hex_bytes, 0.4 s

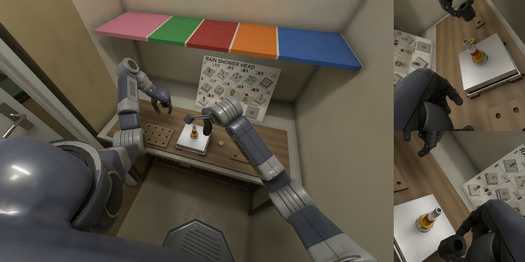R 43 505 400, 0 100 -1, -20 1 98, 15, tips 15 26 124, 15 69 125, 7 45 62, -10 42 56, -22 42 51. L -161 535 529, 0 100 0, -100 0 8, 20, tips 15 -22 124, 15 -72 125, 6 -43 74, -10 -40 66, -21 -39 60. Camera 690, 0 80 61, 100 0 0

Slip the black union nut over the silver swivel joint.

991A137BB7FF7F07E1FFA800800800800800800800800800800800800800800800800800800800800800CB8800800800800800800800800800800800800800800800
